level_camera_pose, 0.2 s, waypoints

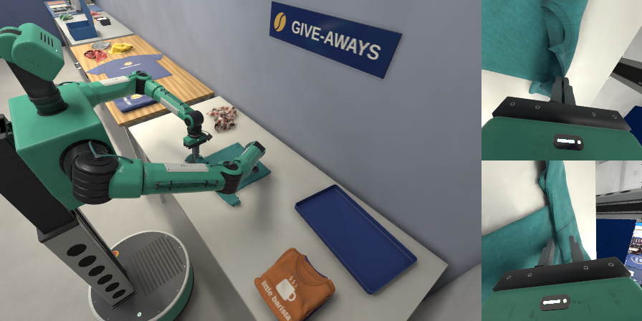R -63 920 828, -66 64 -39, -55 -77 -33, 30. L -236 854 940, -6 99 -16, -68 -15 -71, 2. Base. Camera 950, 0 69 73, 100 0 0
R484730457434564461445423467030 L441714485494599484432485429002 B500500500

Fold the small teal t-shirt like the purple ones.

R482730456434564461445423467030 L441714485493599484432484429000 B500499500
